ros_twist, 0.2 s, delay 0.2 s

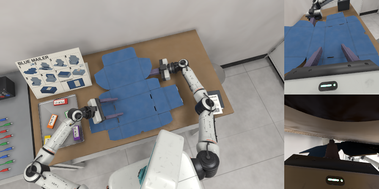R 653 -159 23, 21 93 -31, -97 22 0, 0. L 488 49 47, 9 -82 -56, -99 -5 -9, 83. Base. Camera 97 40 1181, 35 -12 -93, -31 -95 1

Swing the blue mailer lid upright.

right_twist: {linear: {x: 0.000, y: 0.000, z: 0.000}, angular: {x: 0.00, y: 0.00, z: 0.00}}
right_gripper: {position: 0.000}
left_twist: {linear: {x: -0.010, y: -0.004, z: 0.002}, angular: {x: -0.15, y: 0.06, z: 0.00}}
left_gripper: {position: 0.083}
cmd_vel: {linear: {x: 0.000, y: 0.000}, angular: {z: 0.00}}
